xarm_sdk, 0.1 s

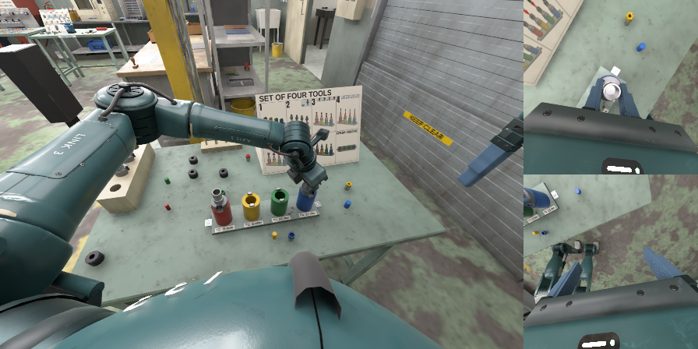R 389 -325 1100, 0 0 -100, 26 -97 0, 110. L 493 -51 905, 30 -32 -90, -74 -68 -1, 27. Base. Head 12 46. Camera 108 17 1315, 68 14 -72, 21 -98 0
right.set_servo_cartesian([389.5, -325.3, 1099.7, -179.9, 0.1, 14.8])
right.set_gripper_position(850)
left.set_servo_cartesian([493.2, -51.2, 904.8, -179.6, -25.9, -47.6])
left.set_gripper_position(212)
base.move(0.0, 0.0, 0.0)
head.move(11.9, 45.9)

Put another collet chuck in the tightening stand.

right.set_servo_cartesian([389.4, -325.3, 1099.9, -179.9, 0.1, 14.8])
left.set_servo_cartesian([493.2, -51.3, 905.3, -179.4, -25.7, -47.7])
left.set_gripper_position(141)
head.move(11.8, 45.8)
